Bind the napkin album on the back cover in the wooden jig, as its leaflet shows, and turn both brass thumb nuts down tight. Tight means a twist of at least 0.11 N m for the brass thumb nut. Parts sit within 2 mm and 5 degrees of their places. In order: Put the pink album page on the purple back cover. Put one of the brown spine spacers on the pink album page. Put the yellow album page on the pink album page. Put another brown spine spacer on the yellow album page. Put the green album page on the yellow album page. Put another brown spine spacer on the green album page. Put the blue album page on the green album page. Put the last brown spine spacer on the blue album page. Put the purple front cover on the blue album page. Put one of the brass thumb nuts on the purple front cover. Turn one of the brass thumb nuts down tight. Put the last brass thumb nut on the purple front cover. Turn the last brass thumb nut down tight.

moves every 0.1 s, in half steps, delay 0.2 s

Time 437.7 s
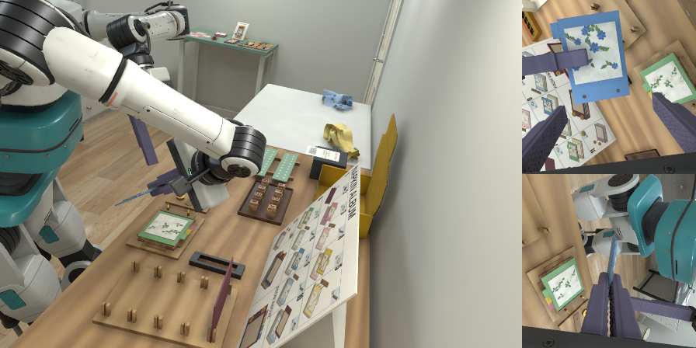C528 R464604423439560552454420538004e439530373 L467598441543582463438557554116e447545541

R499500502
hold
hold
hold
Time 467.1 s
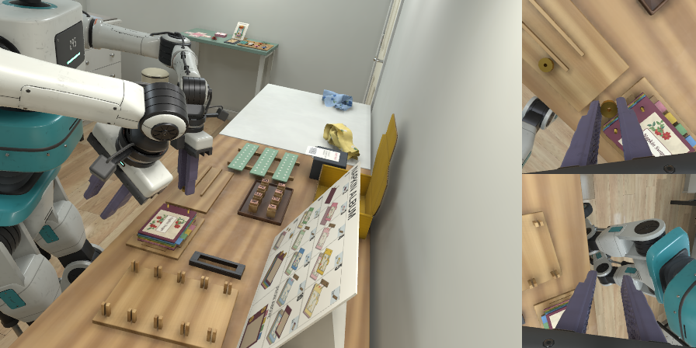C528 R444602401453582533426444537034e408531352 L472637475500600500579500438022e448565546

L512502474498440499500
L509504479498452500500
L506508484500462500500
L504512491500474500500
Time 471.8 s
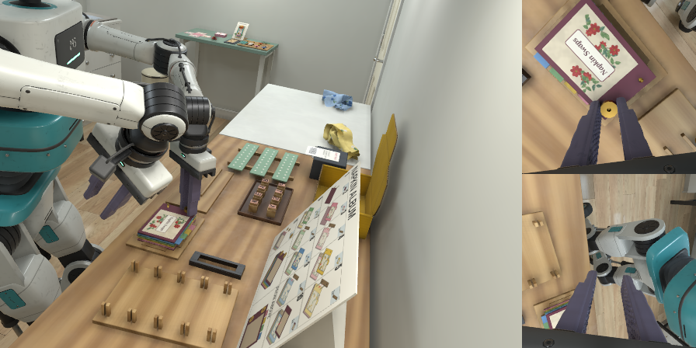C528 R444602401454582533426444537034e408531352 L475644465500600500450500587022e447566533

L500500500500616500500
L500500500500614500500
L500500500500602500500
L500500500500584500500e500494500
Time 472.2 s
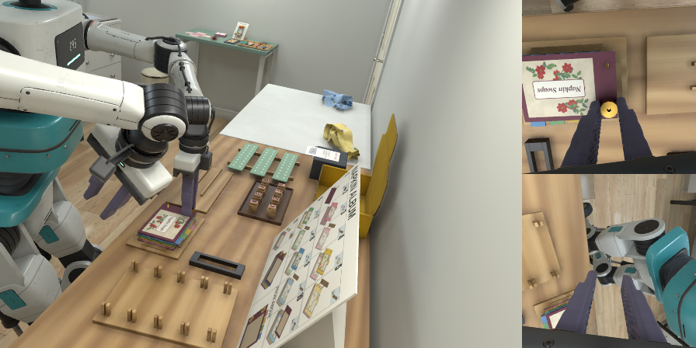C528 R444602401454582533426443537034e407532352 L476644465500600500536500593022e447566533

L500500500500548500500
L500500500500516500500
hold
hold
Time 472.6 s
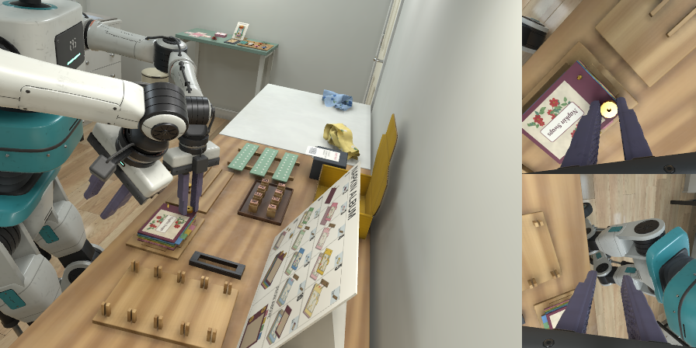C528 R444602401454582533426444537034e408531352 L476644465500600500577500564022e447565533

L500500500500500500514
L500500500500500500508
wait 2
L500500500500494500500
L500498500500464500500
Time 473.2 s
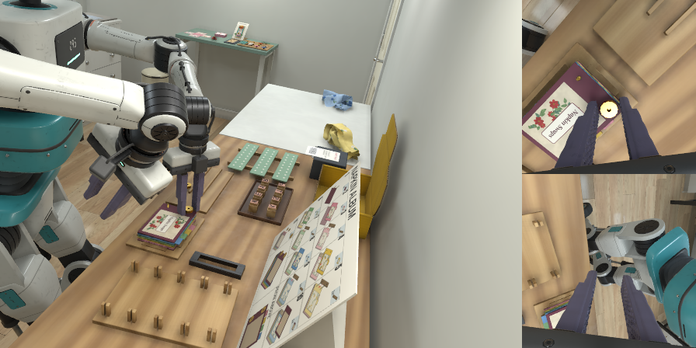C528 R444602401453582533426444537034e408531352 L476644465500600500577500564030e447565533

L500498500500430500500
L500498500500406500500
L500500500500392500500e500498500
L500500500500386500500
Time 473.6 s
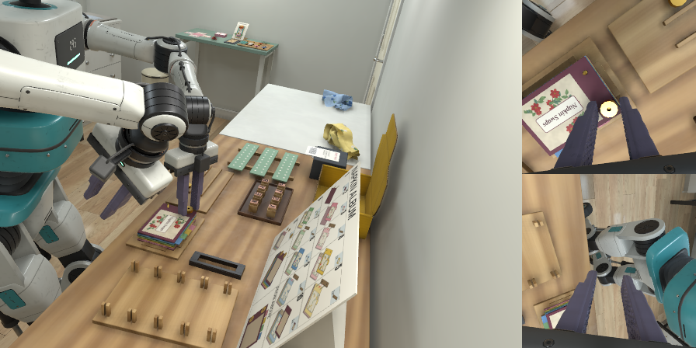C528 R444602401454582533426444537034e407531352 L476644465500600500549500587030e447566534

L500500500500384500500
L498500500500384500500e499500504
L500500500500384500500
L500500500500384500500
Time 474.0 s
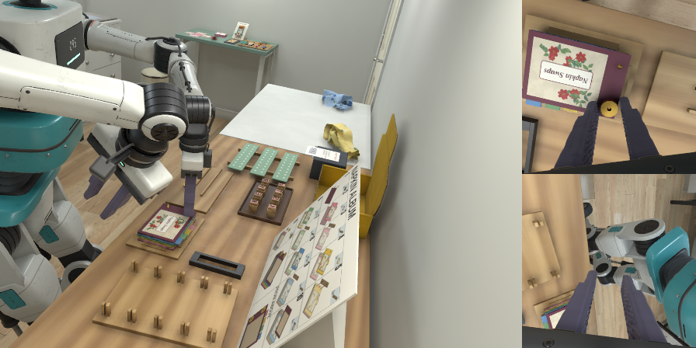C528 R444602401454582533426444537034e408531352 L475644465500600500464500593030e447566534

L500502500500384500500e500500500
L500500500500386500500
L500498500500386500500
L500500500500384500500e501502496
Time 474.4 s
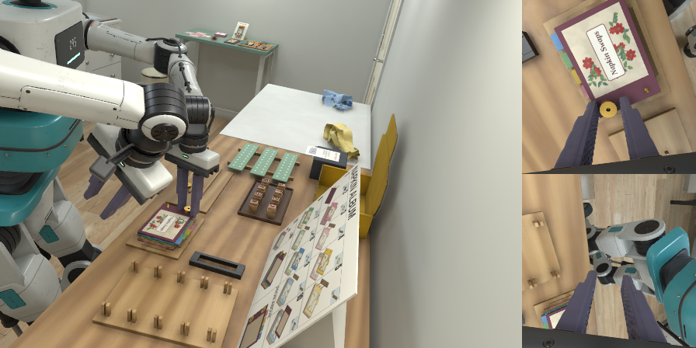C528 R444602401453582533427443537034e408531352 L476644465500600500405500531030e447566534

L500500500500384500500
L500500498500384500500
L500500500498384500500e501500498
L500500500498384500500
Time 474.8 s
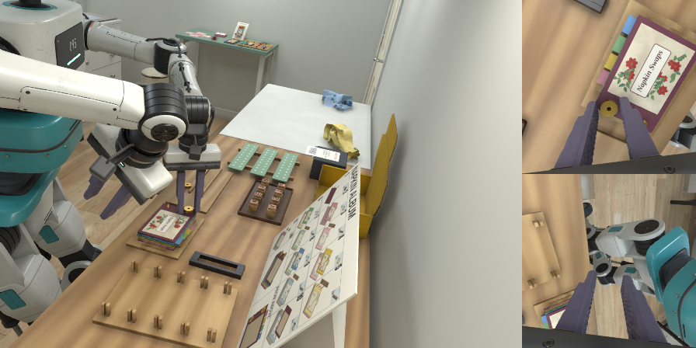C528 R444602401454582533426443537034e407531352 L475644465501600500416501445030e447567534

L500500500500384500500
L500502500500386502500e498502500
L500500500500386500500
L500500500500384500500
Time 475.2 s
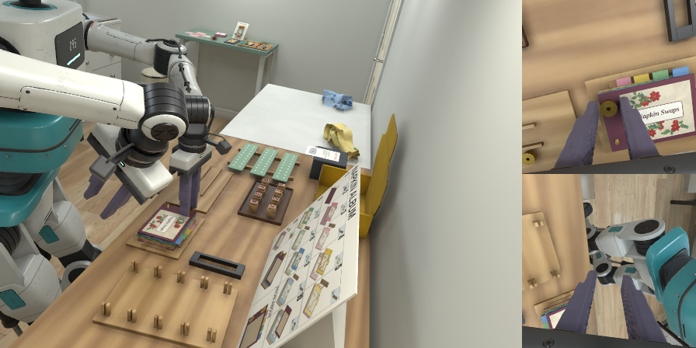C528 R444602401454582533426444538034e408531352 L475644464500600500490500401030e447568534

L498500500498384500500e500506502
L500500500498384500500
L500500500500388500500e500500500
L500500502500398500500
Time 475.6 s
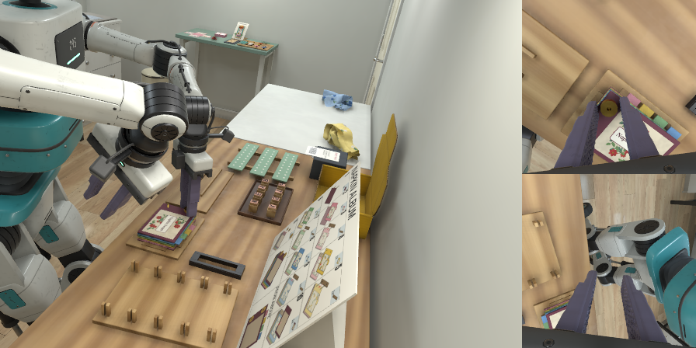C528 R444602401453582533426444537034e408531352 L476644465500600500571500430030e447569534

L502500500500416500483
L500500500500452500500
L500500500500484500500
hold
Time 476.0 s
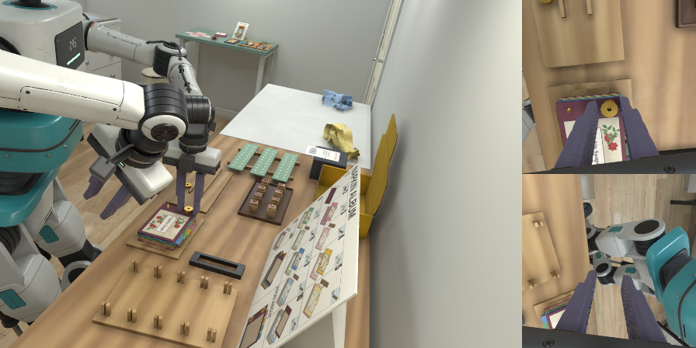C528 R444602401453582533426443537034e408531352 L476644465500600500600500492030e447569534

L500500500500506500500
L500500500500536500500
L500502500500570500500e500492502
L500500500500596500500
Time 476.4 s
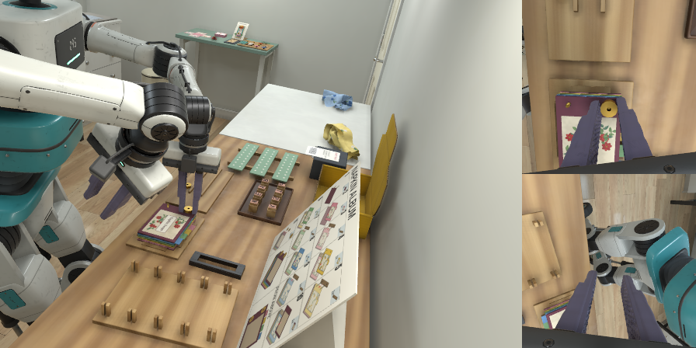C528 R444602401454582533426444537034e408531352 L476644465500600500599500489022e447569534

L500500500500610500500
L500500500500614500500
L500500500500614500500e500494500
L500500500500616500500
